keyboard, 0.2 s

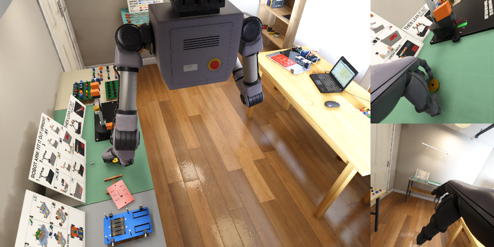R 171 700 1404, -37 86 35, -2 -38 92, 96, tips 15 -12 123, 26 105 124, 5 106 125, -16 106 122, -40 102 103. L -389 1123 882, 0 100 0, 87 0 -49, 27, tips 15 -17 108, 23 -75 110, 5 -43 74, -11 -40 66, -27 -38 59. Base. Camera 1947, 0 69 73, 100 0 0

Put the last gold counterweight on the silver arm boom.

L> w1 x4 thumb 0 -5 0 index 0 3 1
